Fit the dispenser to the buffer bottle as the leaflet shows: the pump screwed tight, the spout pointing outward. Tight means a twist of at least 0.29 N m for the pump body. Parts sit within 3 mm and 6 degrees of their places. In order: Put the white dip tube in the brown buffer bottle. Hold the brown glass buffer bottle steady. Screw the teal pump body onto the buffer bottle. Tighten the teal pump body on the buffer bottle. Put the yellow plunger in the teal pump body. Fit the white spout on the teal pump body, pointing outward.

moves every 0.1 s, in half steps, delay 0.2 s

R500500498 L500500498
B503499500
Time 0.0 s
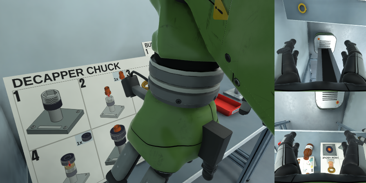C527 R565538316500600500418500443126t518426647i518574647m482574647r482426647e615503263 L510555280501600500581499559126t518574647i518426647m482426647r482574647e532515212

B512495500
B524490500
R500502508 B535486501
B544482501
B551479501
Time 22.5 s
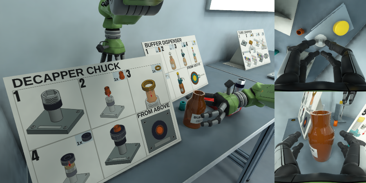C527 R557584375403520486485501599105t518440647i518561647m482561647r482439647e601532319 L476566412499600500413499549022t518518647i518480647m482493647r482507647e498493337

Lt500486495i500521492m500517490r500483490
Lt500485494i500521491m500517490r500483490
hold
hold
hold
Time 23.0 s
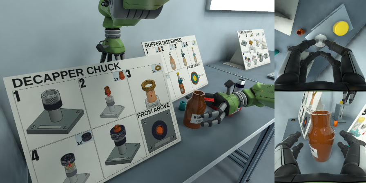C527 R557584375403520486485501599105t518440647i518561647m482561647r482439647e601532319 L476565412499600500413499549021t519518647i518481647m482495645r482505645e498494337

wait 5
L500492496
L500486494
L498484494
L498482494
L500468494
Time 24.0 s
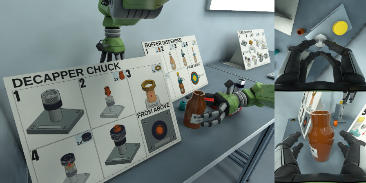C527 R557584375403520486485501599105t518440647i518561647m482561647r482439647e601532319 L476564412499600501413499549021t519518647i518481647m482495645r482505645e498494337

L500458494
L500450496
L500450496
L500450496
L500450494
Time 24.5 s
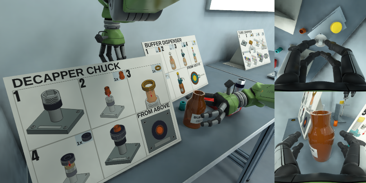C527 R557584375403520486485501599105t518440647i518561647m482561647r482439647e601532319 L476556411499600501413499549021t519518647i518481647m482495645r482505645e498494336

L500448494
L498448494
L500450494
L500450494
L500452494
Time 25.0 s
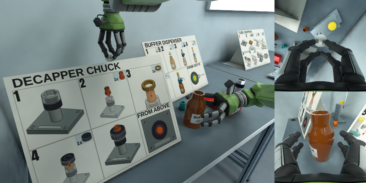C527 R557584375403520486485501599105t518440647i518561647m482561647r482439647e601532319 L476542411499600501413499549021t519518647i518481647m482495645r482505645e498489337

L500454496
L500470496
hold
hold
hold
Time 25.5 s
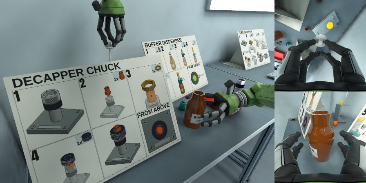C527 R557584375403520486485501599105t518440647i518561647m482561647r482439647e601532319 L476532411499600501413499549021t519518647i518481647m482495645r482505645e498484338

R500502500t500506500i500495500m500495500r500505500 L512494495500496500500
R500504500i500490500m500490500r500510500 L524490491500492498500
R498504500i500495500m500495500r500505500 L537488488500488498500
R498504500i500495500m500495500r500505500 L543490484500484500500
L549490484500482500500
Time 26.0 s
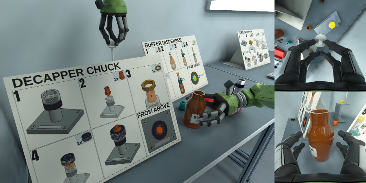C527 R557585375403520486485501599093t518445647i518554647m482554647r482446647e602532319 L479531411500600501411499545021t519518647i518481647m482495645r482505645e499484337

Rt500501500 L553488485500482500500
Rt500503500 L555486485500480500500e529498489
Rt500499500i500498500m500498500r500502500e500500500 L559486481498478500500e531488486
Rt500504500i500492500m500492500r500508500 L563486479498476500500e533486484
R500500498t500502500i500499500m500499500r500501500 L569488480498474498500e535488482
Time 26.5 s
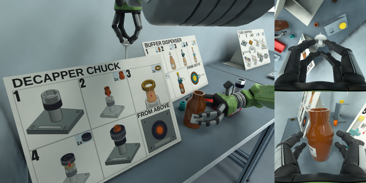C527 R556585375403520485485501599088t518447647i518551647m482551647r482449647e602532320 L493528408499600501404499529021t519518647i518481647m482495645r482505645e506488334

Ri500502500m500502500r500498500e500504498 L573486482500474498500e535486482
L573494478500474500500e537492480
L573498476498474500500
L573494476500472500500e535498480
Re498506496 L570502472498472500500
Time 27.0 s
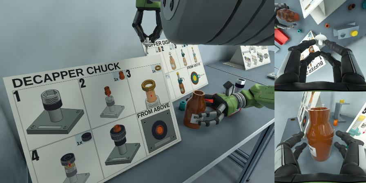C527 R556585376403520485485501599085t518449647i518550647m482550647r482450647e602532320 L511525403499600501400499506021t519518647i518481647m482495645r482505645e515486329

L568500469500472498500e531504478
L566504467500474498500
L562500465500474500500
L560506463498474500500
L560504463498474498500
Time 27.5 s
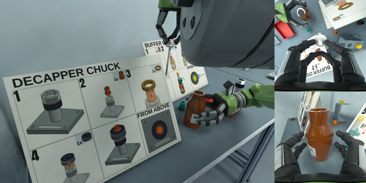C527 R556585376403520485485501599085t518449647i518551647m482551647r482449647e602532320 L529526396499600501402499481021t519518647i518481647m482495645r482505645e524487323

L556506465498476498500
L550506465500478500500
L544506466500478500500
L540508468500480500500
L536508470498482500500
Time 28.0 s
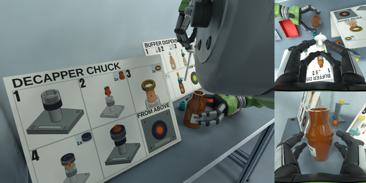C527 R556586376403520485485501599085t518449647i518551647m482551647r482449647e602532320 L545528387499600500409499458021t519518647i518481647m482495645r482505645e532493315

L531506472498484500500
L525508473500486498500
L517508477500490498500
L509504484500494500500
hold
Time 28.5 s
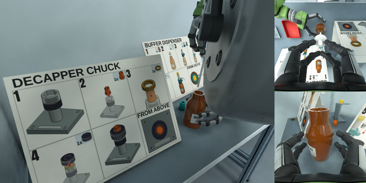C527 R556586376403520486485501599085t518449647i518551647m482551647r482449647e602532320 L552530380499600500416499445021t519518647i518481647m482495645r482505645e534495310

hold
hold
hold
Re498510492 L500514498
L502528496e500514496
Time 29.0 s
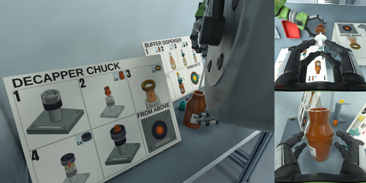C527 R556586376403520486485501599085t518449647i518551647m482551647r482449647e602532320 L553531380499600500417499445021t519518647i518481647m482495645r482505645e534495310

L500536496
L498532498e498514494
L498546498
L498554498e496526492
L498560496
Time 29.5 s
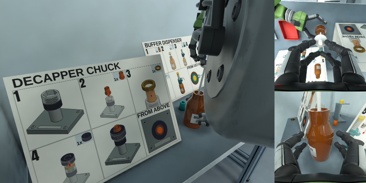C527 R556585376403520486485501599085t518449647i518551647m482551647r482449647e602533320 L553540380499600500417499445021t519518647i518481647m482495645r482505645e534500308

L498556496
L500556494
L500554494
L500546494
L498534496
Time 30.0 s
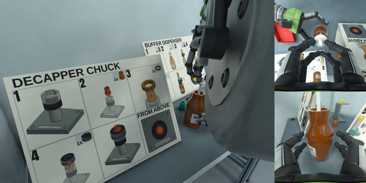C527 R556586376403520486485501599085t518449647i518551647m482551647r482449647e602533320 L553554380499600500417499445021t519518647i518481647m482495645r482505645e534507307

L498518498
hold
hold
hold
hold
L498498500
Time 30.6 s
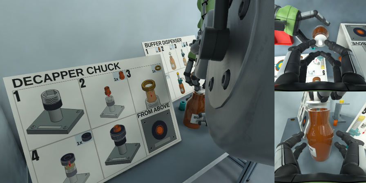C527 R556586376403520486485501599085t518449647i518551647m482551647r482449647e602533320 L553560380499600500417499445021t519518647i518481647m482495645r482505645e533512306

L498500502
L498504502
L498506498
L500504498
L500504498
L500504498
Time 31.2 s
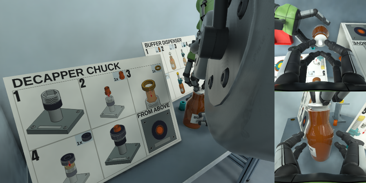C527 R556586376403520486485501599085t518449647i518551647m482551647r482449647e602533320 L552561380499600500417499445021t519518647i518481647m482495645r482505645e533512306

L500502498
L500502498
L502502498
L500502498
L500502498
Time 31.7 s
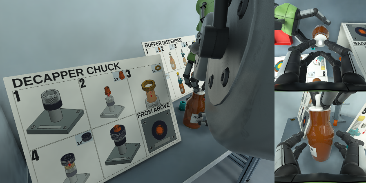C527 R556586376403520486485501599085t518449647i518551647m482551647r482449647e602533320 L553562380499600500417499445021t519518647i518481647m482495645r482505645e533513306

L500502498
L498504496
L498498498
hold
L500498498
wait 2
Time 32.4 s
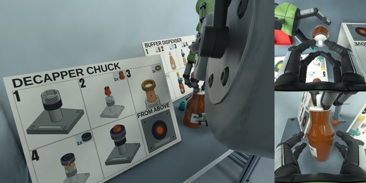C527 R556586376403520486485501599085t518449647i518551647m482551647r482449647e602533320 L553563381499600500417499445020t518517647i518481647m482495645r482505645e533513306

hold
Lt500487495i500520492m500515492r500485492
Lt500494497i500512495m500505496r500495496
Lt500506499i500497498m500487500r500513500
Lt500513500i500488500m500476501r500524501
Lt500513500i500485501m500476502r500524502
Li500490501
Lt500503500
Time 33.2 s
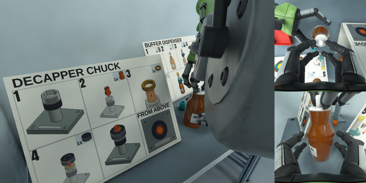C527 R556586376403520486485501599085t518449647i518551647m482551647r482449647e602533320 L553563381499600500417499445029t518523646i518479645m482484645r482516645e533513306

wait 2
Lt500499500
L500496496
L500488496
L500472498
L500446498
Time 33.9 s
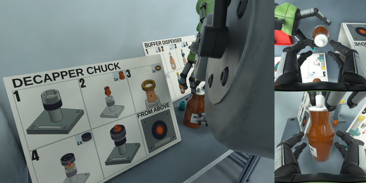C527 R556586376403520486485501599085t518449647i518551647m482551647r482449647e602533320 L553563381499600500417499445046t518531646i518469646m482469646r482531646e533513306

L500432500
L500452498
hold
hold
hold
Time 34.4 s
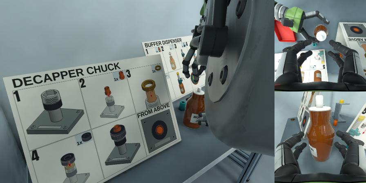C527 R556586376403520486485501599085t518449647i518551647m482551647r482449647e602533320 L553551381499600500417499445046t518531646i518469646m482469646r482531646e534507307

hold
Rt500504500i500497500m500497500r500503500e498510494 L498484496500498500500t500504500i500496500m500496500r500504500
Rt500506500i500495500m500495500r500505500 L498466496t500510500i500490500m500491500r500510500
L496454498500498500500t500514500i500486500m500486500r500514500
Ri500495500m500495500r500505500 L494450500t500516500i500483500m500483500r500517500
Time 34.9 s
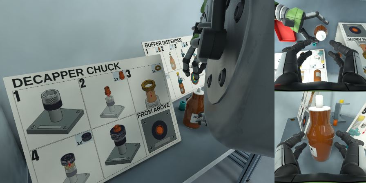C527 R556586376403520486485501599082t518451647i518549647m482549647r482451647e602533319 L553549381499600500417499444050t518533646i518467646m482467646r482533646e534506308

Ri500495500m500495500r500505500 L492450502500498500500t500517500i500482500m500482500r500518500e498454508
Rt500501500i500495500m500495500r500505500e500500502 L490448503500498500500t500515500i500482500m500482500r500518500
Rt500502500i500495500m500495500r500505500 L484446505500496500500t500517500i500482500m500482500r500518500
Rt500503500i500495500m500495500r500505500 L478448503t500518500i500483500m500482500r500517500
Rt500504500i500495500m500495500r500505500 L472444507500498500500t500511501
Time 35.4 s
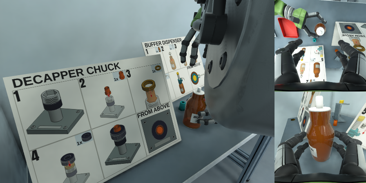C527 R556586376403520485485501599071t518455647i518542647m482542647r482458647e602533320 L551536382499600500418499443102t518559647i518441647m482441647r482559647e533497309

Rt500505500i500501500m500501500r500500499 L466450508498498500500t500505500
Rt500505500i500501500m500501500r500500499 L459452510500496500500t500502500i500499500r500501500
Rt500504499i500492499m500492499r500508499 L455454510t500501500
Rt500513498i500475496m500475496r500522497 L449462509500496500500
Rt500523494i500462489m500462489r500535491 L441468509
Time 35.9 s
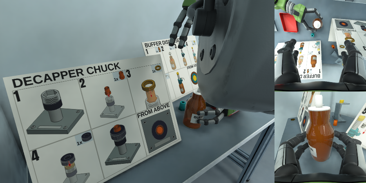C527 R556586376403520486485501599064t518460647i518541647m482541647r482460646e601534319 L541522385499600500420499440126t519575647i518426647m482426647r482574647e529485312

Rt500526494i500461488m500461488r500539489 L433474509500496500500
L427478508
L418482504500496500500
L412488501500496502500
L408494499500496502500e462504508
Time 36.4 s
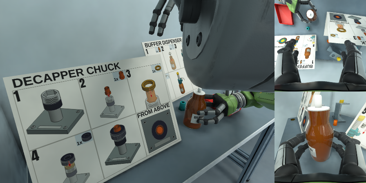C527 R556586376403520486485501599061t518461647i518538646m482538646r482461646e601534319 L525516387500600499422499438126t519574647i518426647m482426647r482574647e524479314

L406502499
L402504499502496500500
L400506499502496500500
L396514495500496502500
L394518489500496502500
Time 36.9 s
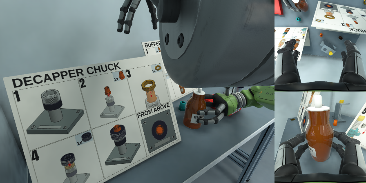C527 R556586376403520486485501599061t518461647i518538646m482538646r482461646e601534319 L498516388500600500424499435126t519574647i518426647m482426647r482574647e511479316

L393520482
L393524477502496500500
L397532473
L403538471500496502500e456520490
L407544471500496502500
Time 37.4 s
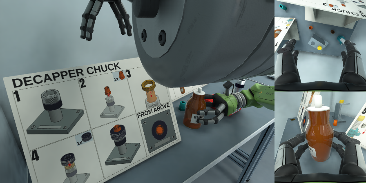C527 R556586376403520486485501599061t518461647i518538646m482538646r482461646e601534319 L470523384500600500426500433126t519574647i518426647m482426647r482574647e498484315

L407546471
L413548470502496500500
L422548468
L430550466500496502500
L436550469
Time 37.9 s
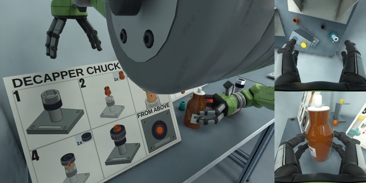C527 R556586376403520486485501599061t518461647i518538646m482538646r482461646e601534319 L448534377500600499428500430126t519574647i518426647m482426647r482574647e489489313

L444552469
L451552469502498502500
L459550472
L465546474502498500500
L471544476500498500500
